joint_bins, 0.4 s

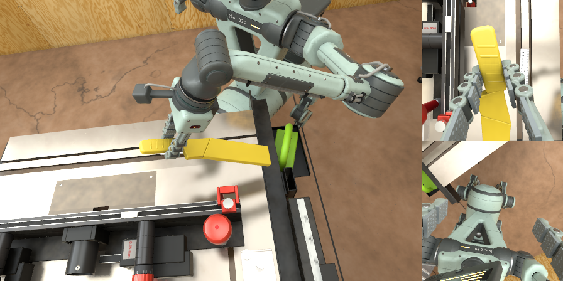R joints 154 9 -107 62 -31 115 -123, 407 -4 380, 0 0 -100, 0 -100 0, 116. L joints 121 45 -85 79 -69 92 8, 617 198 249, 33 -34 -88, -56 -82 11, 29. Torso joints 226. Camera 728 490 723, -31 -42 -86, -66 74 -12

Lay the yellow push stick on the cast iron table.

128 128 128 128 128 128 128 255 119 76 111 74 120 150 118 1 128
